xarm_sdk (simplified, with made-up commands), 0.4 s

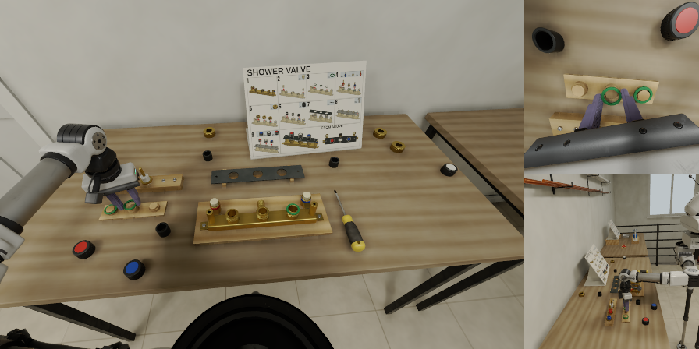R 661 327 43, 1 1 -100, -30 95 0, 33. Base. Head -6 47. Camera 249 -8 562, 68 -7 -73, -10 -100 0
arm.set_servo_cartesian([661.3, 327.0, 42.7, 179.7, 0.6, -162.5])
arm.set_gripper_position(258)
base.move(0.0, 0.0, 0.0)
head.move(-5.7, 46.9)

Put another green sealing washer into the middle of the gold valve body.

arm.set_servo_cartesian([658.9, 310.5, 119.6, 179.8, 0.5, -162.5])
arm.set_gripper_position(225)
base.move(0.0, -0.1, 0.0)
